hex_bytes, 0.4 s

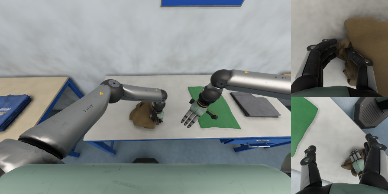R 300 572 290, 0 100 1, -71 1 -70, 126, tips 0 -75 145, 23 74 147, 0 74 147, -23 74 147. L 88 752 349, 0 100 0, -99 0 15, 22, tips 0 24 146, 23 -15 147, 0 -16 147, -23 -15 147. Base. Head 0 52. Camera 1579, 0 79 61, 100 0 0

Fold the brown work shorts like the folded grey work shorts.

8008008008008008000008008008008008008008008008008008008008077FA81B800800800FF88008007F980084780180084880580084E803800800800800800
